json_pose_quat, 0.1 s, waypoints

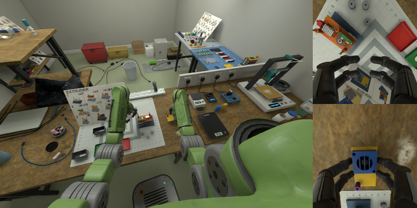R 514 -301 43, 0 0 -100, -100 7 0, 54, tips 18 -35 146, 18 35 146, -18 35 146, -18 -35 146. L 558 43 126, 0 1 -100, -60 80 1, 22, tips 18 19 131, 18 -19 131, -18 -19 131, -18 19 131. Base. Camera 108 -23 789, 60 -18 -78, -29 -96 0
{"right": {"position": [0.514, -0.301, 0.043], "rotation": [0.001, -0.682, 0.732, 0.000], "gripper": 0.054, "thumb": [0.018, -0.035, 0.146], "index": [0.018, 0.035, 0.146], "middle": [-0.018, 0.035, 0.146], "ring": [-0.018, -0.035, 0.146]}, "left": {"position": [0.558, 0.043, 0.126], "rotation": [0.002, -0.314, 0.949, 0.005], "gripper": 0.022, "thumb": [0.018, 0.019, 0.131], "index": [0.018, -0.019, 0.131], "middle": [-0.018, -0.019, 0.131], "ring": [-0.018, 0.019, 0.131]}, "base": [0.000, 0.000, 0.000]}

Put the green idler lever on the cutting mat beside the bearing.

{"right": {"position": [0.514, -0.302, 0.043], "rotation": [-0.001, -0.677, 0.736, 0.002], "gripper": 0.039, "thumb": [0.018, -0.028, 0.145], "index": [0.018, 0.025, 0.144], "middle": [-0.018, 0.025, 0.144], "ring": [-0.018, -0.024, 0.144]}, "left": {"position": [0.553, 0.012, 0.121], "rotation": [0.002, -0.522, 0.853, 0.004], "thumb": [0.018, 0.020, 0.131]}}
